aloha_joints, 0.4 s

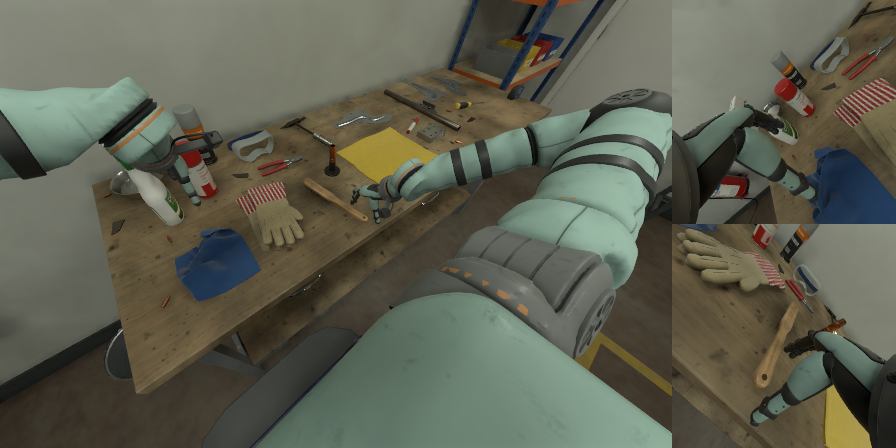R joints -29 102 -3 129 45 -37 78, 333 -409 208, 0 0 -100, 100 0 0, 81, tips 13 -10 103, 18 89 104, 3 89 105. L joints 112 29 -91 90 -131 86 -114, 508 -51 387, 0 0 -100, -100 0 0, 81, tips 13 10 103, 18 -89 104, 3 -90 105. Torso joints 327. Base. Head -41 50. Camera 77 -50 702, 44 -42 -79, -66 -75 3
[1.954, 0.504, -1.596, 1.576, -2.290, 1.494, -1.998, 1.00, 0.013, 0.010, 0.103, 0.018, -0.089, 0.104, 0.003, -0.090, 0.105, -0.506, 1.781, -0.053, 2.243, 0.780, -0.638, 1.364, 1.00, 0.013, -0.010, 0.103, 0.018, 0.089, 0.104, 0.003, 0.089, 0.105, 0.327, 0.000, 0.000, 0.000, -0.720, 0.879]

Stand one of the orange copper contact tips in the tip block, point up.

[1.960, 0.502, -1.596, 1.582, -2.292, 1.500, -1.992, 1.00, 0.013, 0.010, 0.103, 0.018, -0.089, 0.104, 0.003, -0.090, 0.105, -0.545, 1.784, -0.021, 2.243, 0.765, -0.626, 1.371, 1.00, 0.013, -0.010, 0.103, 0.018, 0.089, 0.104, 0.003, 0.089, 0.105, 0.327, 0.031, 0.037, -0.043, -0.720, 0.879]
